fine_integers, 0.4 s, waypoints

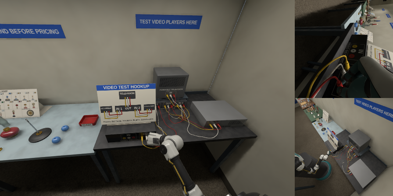R 470 -226 50, 70 -21 -68, 29 96 0, 0, tips 15 37 125, 16 58 127, 7 45 64, -10 42 57, -22 41 52. Base. Head -21 32. Camera 85 -36 689, 77 -31 -55, -37 -93 1
46984,-22575,5035,3460,23039,-1486,0,1517,3741,12470,1560,5822,12657,688,4479,6409,-1027,4227,5738,-2175,4100,5195,0,0,0,-3738,5646

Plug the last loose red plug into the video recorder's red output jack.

47304,-22709,5152,3467,23013,-1499,0,1718,5607,11818,1909,3961,12003,689,4484,6288,-1031,4328,5608,-2170,4195,5108,-8,6,0,-3740,5647
